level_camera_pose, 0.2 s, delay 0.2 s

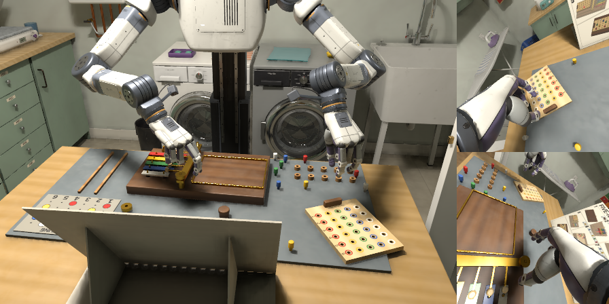R -135 528 899, 2 100 -1, 82 -2 -57, 88, tips 15 -4 124, 24 98 126, 6 100 125, -10 40 66, -21 39 59. L 259 502 832, 0 100 1, -30 -1 95, 12, tips 11 -26 124, 21 -72 125, 6 -34 78, -12 -67 121, -18 -33 68. Base. Camera 1490, -1 48 88, 100 2 0
R466632475502600499582498443088t500500500i500500500m500500500r500500500l500500500 L565626458500600501470499595012t500500500i500500500m500500500r500500500l500500500 B500500500

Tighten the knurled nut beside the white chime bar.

R465635475501600500587499451049t500522500i500480500m500480500l500501500 Lr500500499
